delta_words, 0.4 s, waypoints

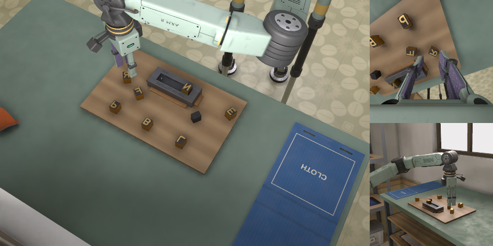R -139 843 638, 0 100 0, -54 0 84, 36. Camera 926, 1 88 48, 100 -1 0

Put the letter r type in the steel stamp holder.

R left 9 down 14 away 2 cw 17 tipleft 1 open 3
